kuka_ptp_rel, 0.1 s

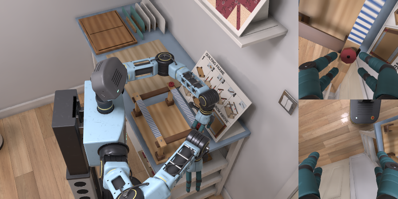R joints -12 125 34 122 129 -87 -44, 360 -251 1137, 0 0 -100, 0 100 0, 112, tips 19 -66 131, 19 66 131, -19 66 131, -19 -66 131. L joints 88 20 -83 86 88 -97 -73, 492 41 1007, 0 0 -100, 74 67 0, 42, tips 19 29 131, 19 -29 132, -19 -29 131, -19 29 131. Torso joints 710. Base. Camera 123 -807 2259, 8 64 -76, 99 -11 1

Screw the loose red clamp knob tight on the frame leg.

L: PTP_REL {A1 -0.53, A2 0.82, A3 0.70, A4 0.28, A5 -0.19, A6 -0.10, A7 11.23}
L: GRIP(42.1)
